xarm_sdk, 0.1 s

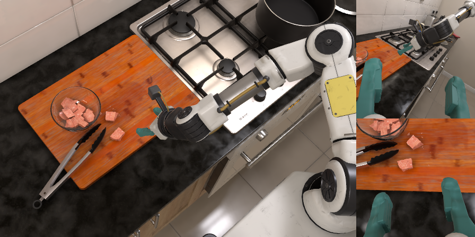R 489 -52 184, 60 12 -79, 24 -97 4, 57. L 309 279 350, 46 -89 -7, -88 -46 9, 72. Camera 152 255 1138, 28 -35 -89, -65 -75 9
right.set_servo_cartesian([488.8, -51.9, 183.6, 177.1, -37.8, 15.6])
right.set_gripper_position(673)
left.set_servo_cartesian([309.0, 278.9, 349.7, 128.8, -83.5, -11.4])
left.set_gripper_position(850)

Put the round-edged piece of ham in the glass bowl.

right.set_servo_cartesian([508.6, -29.1, 136.7, 179.0, -37.6, 14.9])
left.set_servo_cartesian([309.1, 279.1, 349.6, 128.6, -83.6, -11.3])
